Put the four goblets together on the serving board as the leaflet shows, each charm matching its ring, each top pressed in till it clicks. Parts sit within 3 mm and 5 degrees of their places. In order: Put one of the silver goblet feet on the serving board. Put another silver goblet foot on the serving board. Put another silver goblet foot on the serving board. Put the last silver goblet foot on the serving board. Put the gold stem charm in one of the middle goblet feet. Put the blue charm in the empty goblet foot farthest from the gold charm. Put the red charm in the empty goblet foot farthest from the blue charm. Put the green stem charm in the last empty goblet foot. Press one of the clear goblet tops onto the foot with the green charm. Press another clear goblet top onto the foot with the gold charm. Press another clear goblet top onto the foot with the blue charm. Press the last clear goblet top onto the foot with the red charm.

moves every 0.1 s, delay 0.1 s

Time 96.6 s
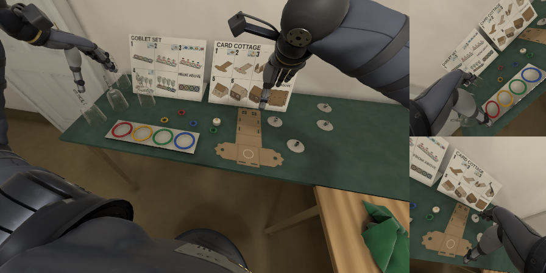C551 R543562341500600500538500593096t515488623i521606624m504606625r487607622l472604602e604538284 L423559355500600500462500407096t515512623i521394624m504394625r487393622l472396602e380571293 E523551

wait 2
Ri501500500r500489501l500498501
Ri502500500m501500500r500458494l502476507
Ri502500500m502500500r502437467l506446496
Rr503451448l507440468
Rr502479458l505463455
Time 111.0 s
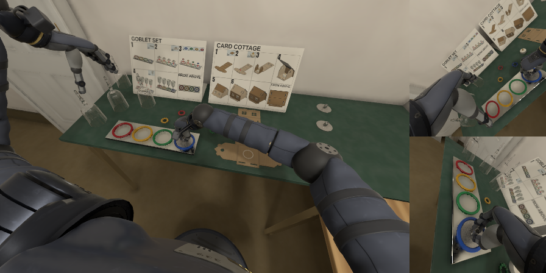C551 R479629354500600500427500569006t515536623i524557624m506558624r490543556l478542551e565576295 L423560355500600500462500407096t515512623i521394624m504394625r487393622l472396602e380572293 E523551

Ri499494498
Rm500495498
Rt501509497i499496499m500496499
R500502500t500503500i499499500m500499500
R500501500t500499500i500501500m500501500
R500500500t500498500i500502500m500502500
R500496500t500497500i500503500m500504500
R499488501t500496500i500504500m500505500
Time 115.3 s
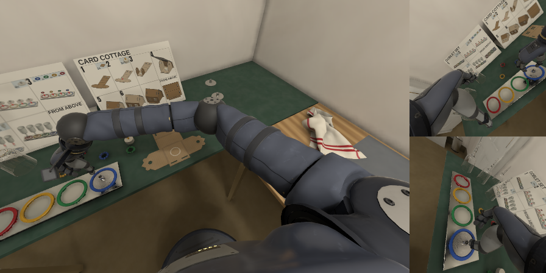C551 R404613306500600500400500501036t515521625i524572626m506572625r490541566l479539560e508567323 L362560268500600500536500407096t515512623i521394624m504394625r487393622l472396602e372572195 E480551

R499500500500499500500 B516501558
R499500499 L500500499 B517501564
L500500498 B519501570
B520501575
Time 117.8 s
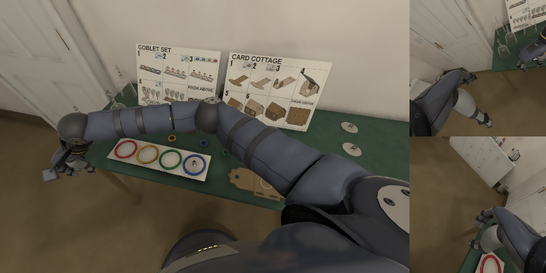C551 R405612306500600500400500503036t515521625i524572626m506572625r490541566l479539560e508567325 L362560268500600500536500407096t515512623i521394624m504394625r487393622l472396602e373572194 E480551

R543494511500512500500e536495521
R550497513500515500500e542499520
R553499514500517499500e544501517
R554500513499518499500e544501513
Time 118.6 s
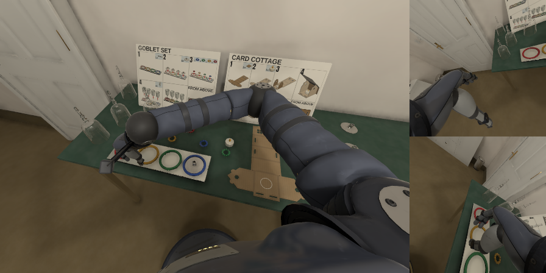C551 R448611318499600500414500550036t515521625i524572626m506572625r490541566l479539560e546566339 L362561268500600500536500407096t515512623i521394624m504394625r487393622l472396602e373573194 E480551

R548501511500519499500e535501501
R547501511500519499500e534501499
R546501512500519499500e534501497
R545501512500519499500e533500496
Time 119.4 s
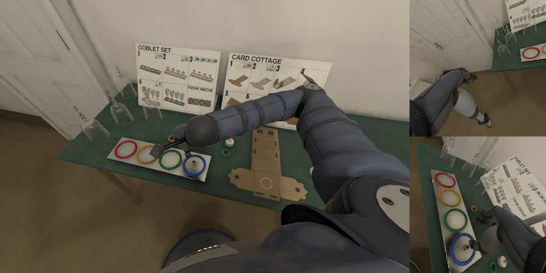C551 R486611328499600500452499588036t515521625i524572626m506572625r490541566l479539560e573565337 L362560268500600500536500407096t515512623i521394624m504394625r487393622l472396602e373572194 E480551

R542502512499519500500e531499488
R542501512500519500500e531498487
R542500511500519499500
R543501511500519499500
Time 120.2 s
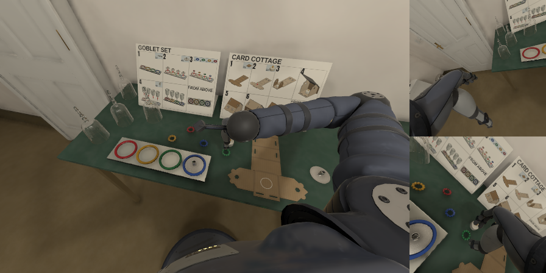C551 R523612338499600500508500600036t515521625i524572626m506572625r490541566l479539560e602563324 L362561268500600500536500407096t515512623i521394624m504394625r487393622l472396602e373572194 E480551

R541504511500518499500e525491480
R525503506500511500500
R508500502
hold
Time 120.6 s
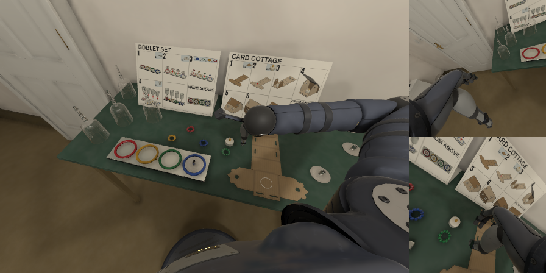C551 R540613343500600500532500595036t515521625i524572626m506572625r490541566l479539560e612560316 L362560268500600500535500407096t515512623i521394624m504394625r487393622l472396602e373572194 E480551

hold
R520501505500508500500
R540502510500516500500
R550502512500519500500
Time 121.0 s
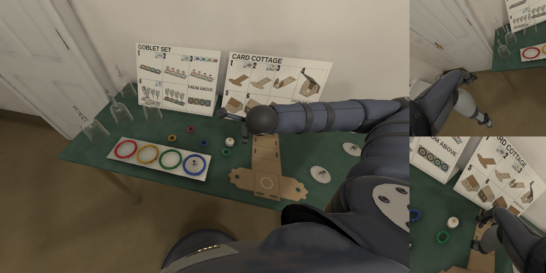C551 R543613344500600500537500593036t515521625i524572626m506572625r490541566l479539560e615559314 L362560268500600500536500407096t515512623i521394624m504394625r487393622l472396602e373572194 E480551

R551502512500519500500
R552501512500519500500
R553501513500518499500
R554502513500518499500
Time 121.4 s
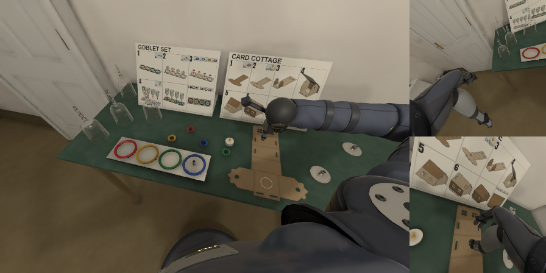C551 R565614350499600500562500579036t515521625i524572626m506572625r490541566l479539560e625555301 L362560268500600500536500407096t515512623i521394624m504394625r487393622l472396602e373572194 E480551

R555502513500518500500
R555503513500516500500
R554503513500514500500
R553503513500509500500
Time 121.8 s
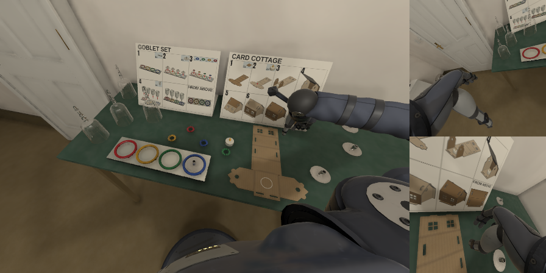C551 R589615356500600500580501560036t515521625i524572626m506572625r490541566l479539560e630551290 L362560268500600500536500407096t515512623i521394624m504394625r487393622l472396602e373572194 E480551

R553503513501504499500
R553502514
R552502515
R552503514e503499490
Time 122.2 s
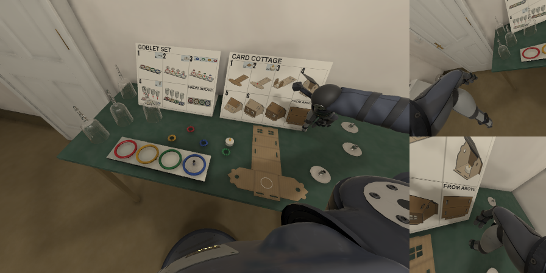C551 R613616362500600500585500552036t515521625i524572626m506572625r490541566l479539560e633547282 L362560268500600500536500407096t515512623i521394624m504394625r487393622l472396602e373572194 E480551

R552503513
R552503513
R552504513
R553506514
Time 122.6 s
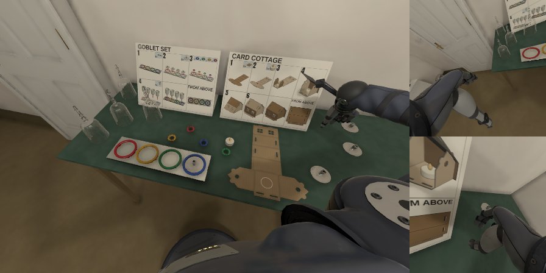C551 R636617368500600500585500552036t515521625i524572626m506572625r490541566l479539560e634546279 L362560268500600500535500407096t515512623i521394624m504394625r487393622l472396602e373571194 E480551

R553507515
R552507514
R550506513
R545506512
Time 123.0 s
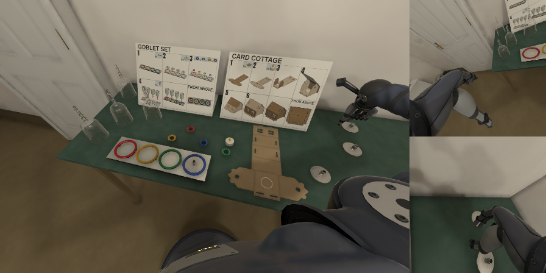C551 R659620375500600500585500552036t515521625i524572626m506572625r490541566l479539560e632548284 L362560268500600500536500407096t515512623i521394624m504394625r487393622l472396602e373571194 E480551

R538507511
R528508509
R519508506
R510506504
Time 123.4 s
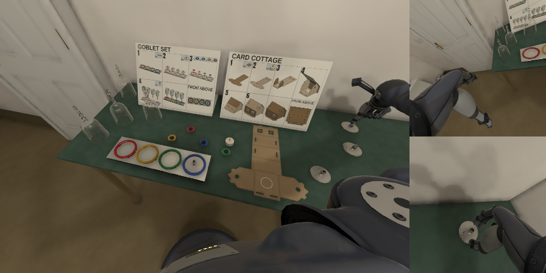C551 R677623379500600500585500553036t515521625i524572626m506572625r490541566l479539560e629553293 L362560268500600500536500407096t515512623i521394624m504394625r487393622l472396602e373571194 E480551

R504504502
hold
hold
hold
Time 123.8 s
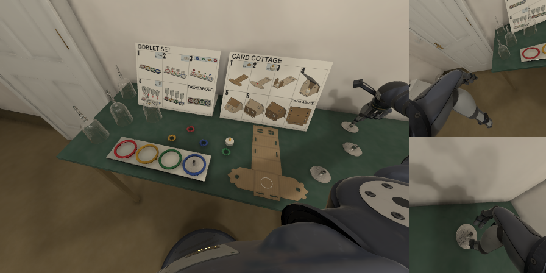C551 R679624380500600500585500553036t515521625i524572626m506572625r490541566l479539560e627554296 L362560268500600500536500407096t515512623i521394624m504394625r487393622l472396602e373571194 E480551

hold
R500507500
R501514501e496502508
R500516501
R500513501t500506499i500494499m500496500
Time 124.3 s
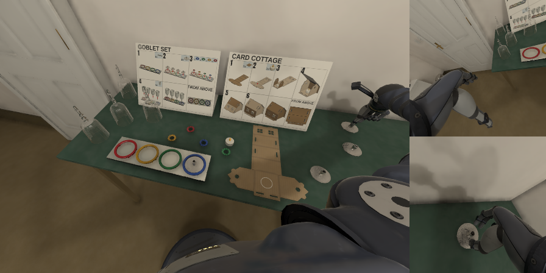C551 R680628380500600500585500553036t515521625i524572626m506572625r490541566l479539560e627556297 L362560268500600500536500407096t515512623i521394624m504394625r487393622l472396602e373572194 E480551

R500509500t500513499i500487499m500488500
R500504500t500512500i500488500
R500502499t500503500i499499500m500499500
Rt501514496i499494498m500494497r500500498l500500498
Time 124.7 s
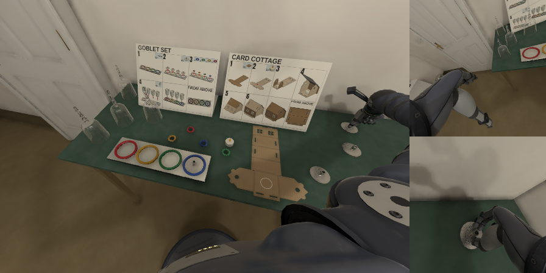C551 R680633381500600500585500553015t515532624i524561625m506562625r490541566l479539560e625557299 L362561268500600500536500407096t515512623i521394624m504394625r487393622l472396602e373572194 E480551

Rt500501500i500498500m500499500r499500500l500500499
Rt501512496i499492498m500492498r500500499l500500499
Rt503523490i498487495m500488495r500500497l500500498
Rt503528486i497486494m499487493
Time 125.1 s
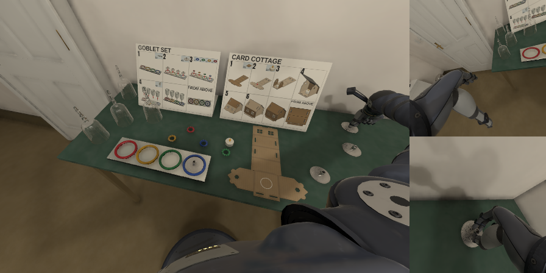C551 R680633381500600500585500553008t515536624i524559625m506560625r490540565l479539559e626557299 L362561268500600500536500407096t515512623i521394624m504394625r487393622l472396602e373572194 E480551

R500499500t502522490i498489496m499490495r500500497l501501497
R500494500t502520491r500500497
R499488500t502517493m500490496l501501498
R492481498t502515494i498490496m500491496r500500497l500500498
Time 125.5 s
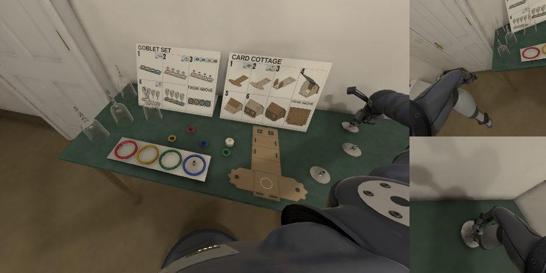C551 R680632381500600500585500553005t515539622i524558625m505559624r490540561l479540555e626557298 L362561268500600500536500407096t515512623i521394624m504394625r487393622l472396602e373572194 E480551

R482476497t502513495i498491497m500492497l500500498
R469475494t501512496m501493497r500501497l500500498
R457477492t501511496i498492497l500501498
R451481490t501511497i498493498m500494498e509491475
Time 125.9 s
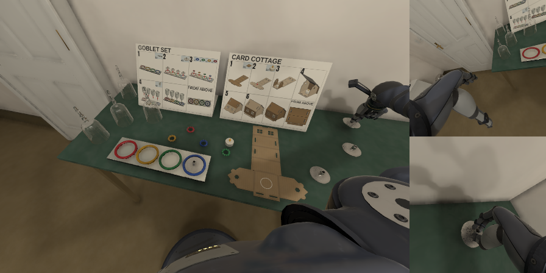C551 R672622379500600501585499553006t516538623i524558625m506559624r490541558l479540553e630551291 L362560268500600500536500407096t515512623i521394624m504394625r487393622l472396602e373572194 E480551

R448485488t501510497i499494498m500495498r499501499e507495479
R447489487499500501500l500501499e505496484
R447491487t501509497i499495498r500502499e503496490
R447493487t501508497m500496498e502498494
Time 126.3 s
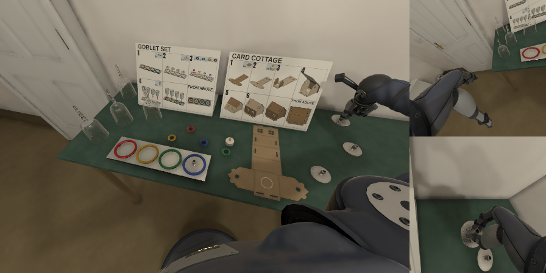C551 R650614374501600501585499552006t515537623i524558625m506559625r490542556l478541551e633547281 L362560268500600500535500407096t515512623i521394624m504394625r487393622l472396602e373571194 E480551

R447494487t501507498
R447495488i499496499
R447496488t501509497i499495499
R446496489
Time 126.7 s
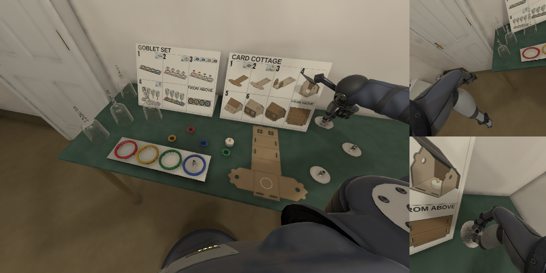C551 R624612367501600501585499552007t516536624i524558625m506559624r490543556l478542551e633548280 L362560268500600500536500407096t515512623i521394624m504394625r487393622l472396602e373572194 E480551

R445497489499499501500
R444498488499495501500
R443499487499492501500
R444498487499491500500t500507498i499495498m500497499
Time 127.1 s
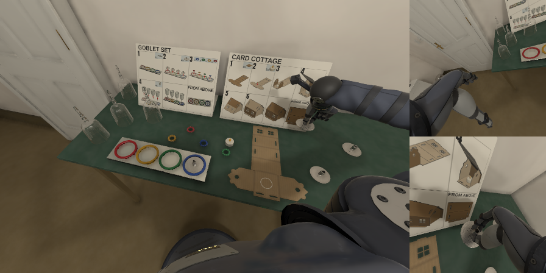C551 R603610362500600501583499555007t516537623i524558625m506559625r490543556l478542551e632549285 L362560268500600500536500407096t515512623i521394624m504394625r487393622l472396602e373572194 E480551

R445499488499490500500
R447500489499489501500i499496498
R448500490499489501500
R447499489499489500500t501507498
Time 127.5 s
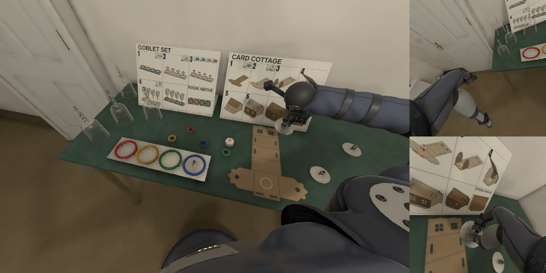C551 R579609357500600501574499567007t515536624i524558625m507559625r490543556l478542551e628552295 L362560268500600500536500407096t515512623i521394624m504394625r487393622l472396602e373572194 E480551

R447499488500488500500t501508497e478509534
R447500488500487500500t501509497i499495499m499496498
R447501488500487500500
R447504488499488501500t501510497i499494498m500495498
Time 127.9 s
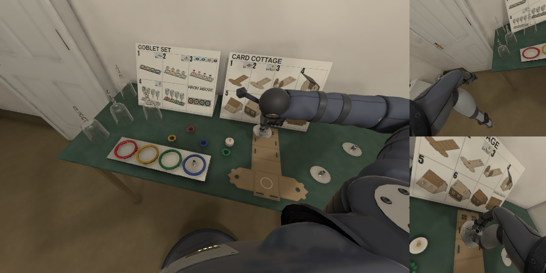C551 R553609351501600501559499581007t515537623i524558625m506559625r490543556l478542551e615558314 L362560268500600500536500407096t515512623i521394624m504394625r487393622l472396602e373572194 E480551

R447505489499488501500
R447505489500487500500i499493498m500495498e459510533
R446504489500487500500e456507531
R446503488500487500500t501509497i498494498e454498529
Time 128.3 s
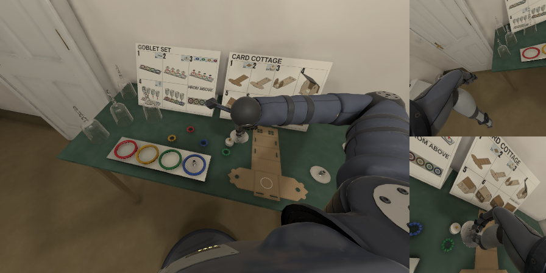C551 R532610346500600500545500589006t515537623i524558625m506559625r490543556l478542551e602562325 L362560268500600500536500407096t515512623i521394624m504394625r487393622l472396602e373572194 E480551

R447503487500487501500t501508498e452486526
R448504487500488501500t501507498i499495498m500496499e450479524
R447505487499488500500m500497499e445478520
R447507487499488500500t501507498i499496499e446488514
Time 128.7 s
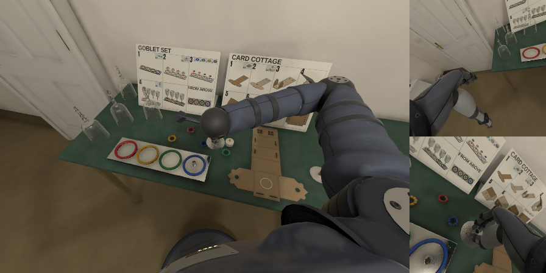C551 R509613340500600501527500596007t515536624i523557625m506558625r490543556l478542551e580558336 L362560268500600500536500407096t515512623i521394624m504394625r487393622l472396602e373572194 E480551

R447509488500489500500t501506498i499497499m500498499e448500509
R448512488500489501500t501505498e450508504
R449512489500490501500t501505499l500500501e453509501
R455513490500491501500r499500501e459509498
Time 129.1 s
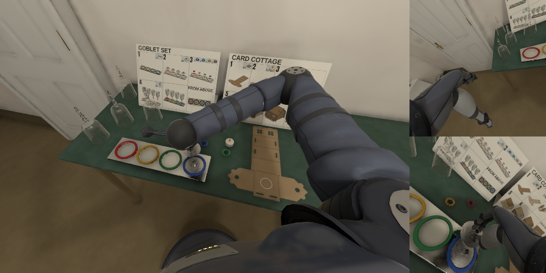C551 R483618334500600500508500600007t515536624i524558625m506559625r490543556l478542551e551558341 L362561268500600500536500407096t515512623i521394624m504394625r487393622l472396602e373573194 E480551

R462513492500493501500t501508498i499496499e467509497
R473513494500495501500e477508497
R485512497500496500500t501505498
R493508499t501504499
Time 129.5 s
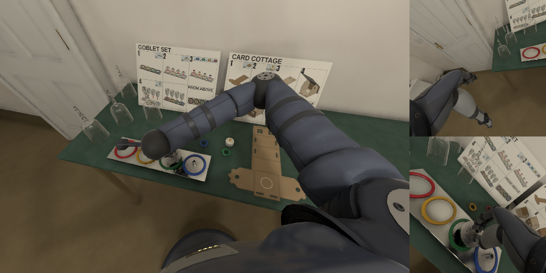C551 R469622331500600500499500600007t516536624i523558626m506559625r490543557l478542552e541559339 L362560268500600500535500407096t515512623i521394624m504394625r487393622l472396602e373572194 E480551

R498504500t501503499i499497499m500499500r500499500
R500502500t501504499r500499501l501499501
hold
Ri500497499
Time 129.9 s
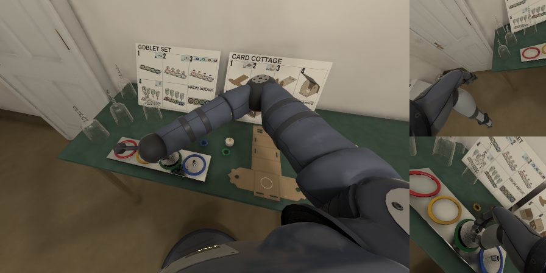C551 R467625330500600500497500600008t516536624i523558626m506559625r490542557l478541552e539561339 L362560268500600500536500407096t515512623i521394624m504394625r487393622l472396602e373572194 E480551

hold
hold
R501504500t500503499r500500501l500500501
R501508501
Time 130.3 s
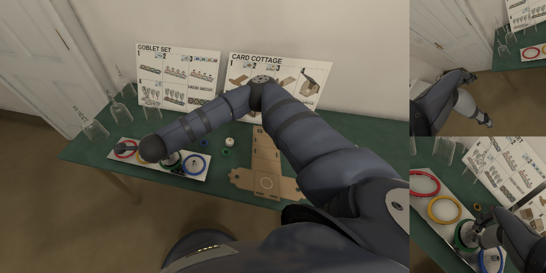C551 R467625330500600500497500600008t516536624i524558625m506559625r490542558l478541553e539561339 L362560268500600500536500407096t515512623i521394624m504394625r487393622l472396602e373572194 E480551

R500509501
R500509500
R499507499t501505499
R499505500
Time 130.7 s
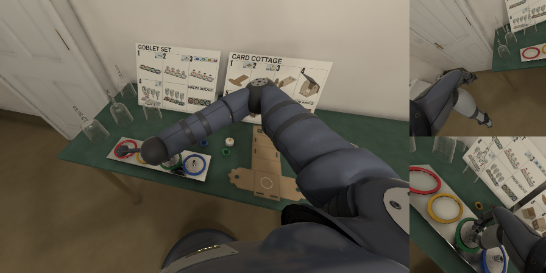C551 R467629330500600500497500600008t515535624i524558625m506559625r490542559l478541553e539563339 L362560268500600500536500407096t515512623i521394624m504394625r487393622l472396602e373572194 E480551

R500504500m500498499
Rr500500499l501500499
Rt501504499m500499499
Rt501503499
Ri499498499m500499500
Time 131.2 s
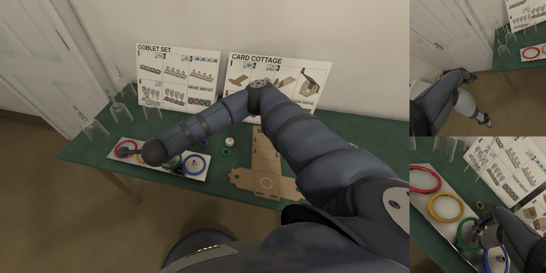C551 R467630331500600500497500600009t516535624i524558625m506559625r490542558l479541553e539564339 L362560268500600500536500407096t515512623i521394624m504394625r487393622l472396602e373572194 E480551

R500501500t500501500i500499500m500499500
R500500500t500499500i500501500m500501500
R500498499t500498500i500502500m500502500
R500495499t500497500i500504500m500504500
R500488500t500496500i500505500m500504500
R501481501t500489500i500512500m500511500r500498503l500499502
R501480501r500497504e502486502
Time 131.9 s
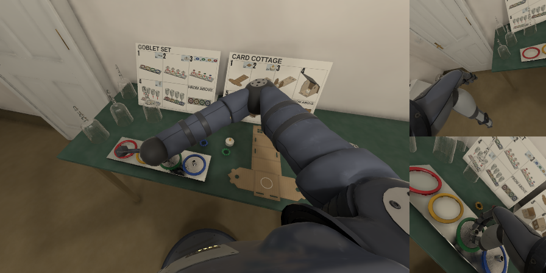C551 R467627330500600500497500600015t515532624i524562625m506563625r490542558l479541553e539563339 L362560268500600500536500407096t515512623i521394624m504394625r487393622l472396602e373572194 E480551

R500483501r500499506l500499505
R500490500t500497500
Ri500501500r500501503l500500504
Rr500500502
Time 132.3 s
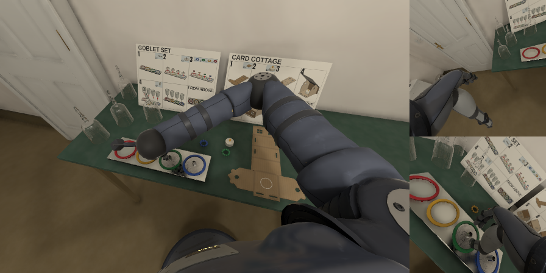C551 R467621331500600500497500600035t515522624i524572625m506572625r490540564l478539557e540559339 L362561268500600500536500407096t515512623i521394624m504394625r487393622l472396602e373572194 E480551

hold
R501499500
R507493503
R516488506
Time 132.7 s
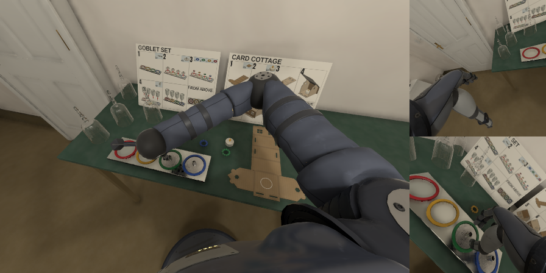C551 R467620331500600500497500600036t515522624i524572625m506572625r490540566l478540559e540559339 L362561268500600500536500407096t515512623i521394624m504394625r487393622l472396602e373572194 E480551

R529488509
R539490511e542489503
R545493513e549489500
R548496514e555493496
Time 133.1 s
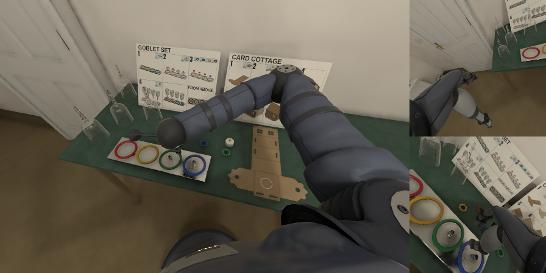C551 R483615336500600500497500600036t515522624i524572625m506572625r490540566l478540559e558554341 L362561268500600500536500407096t515512623i521394624m504394625r487393622l472396602e373573194 E480551

R550497515e557494491
R551497515e559495486
R551498515e560495481
R551499514e560496475
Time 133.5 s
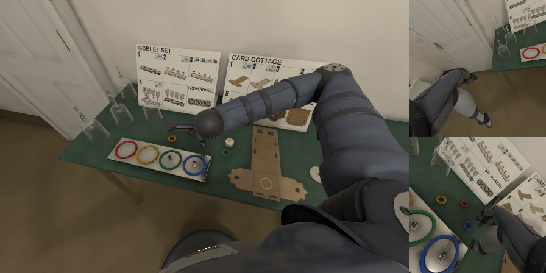C551 R503614342500600500497500600036t515522624i524572625m506572625r490540566l478540559e578552337 L362561268500600500536500407096t515512623i521394624m504394625r487393622l472396602e373572194 E480551

R552500513e558497469
R553501512e556498464
R553501512e553499458
R552500511e549500454
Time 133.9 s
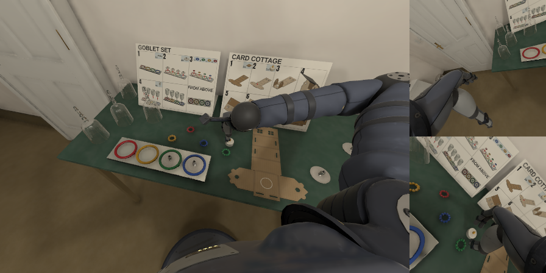C551 R529614349500600500497500600036t515522624i524572625m506572625r490540566l478540559e609551320 L362560268500600500535500407096t515512623i521394624m504394625r487393622l472396602e373572194 E480551

R551501509
R551501507
R552500506
R554499506
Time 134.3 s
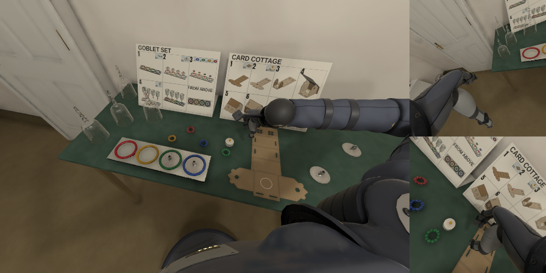C551 R551614353500600500497500600036t515522624i524572625m506572625r490540566l478540559e626552298 L362561268500600500536500407096t515512623i521394624m504394625r487393622l472396602e373572194 E480551

R554500506
R554501506e517505450
R553501504e512506453
R554501503
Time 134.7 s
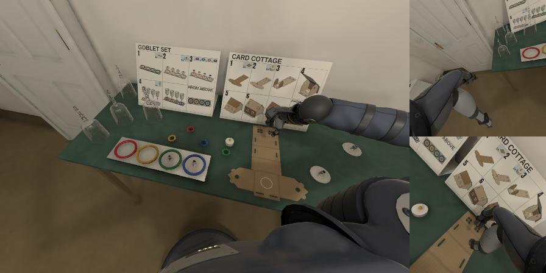C551 R575614355500600500497500600036t515522624i524572625m506572625r490540566l478540559e635552276 L362560268500600500535500406096t515512623i521394624m504394625r487393622l472396602e373571194 E480551

R554501504
R554501503500499500500
R553501502e502501472
R552501500e501501476
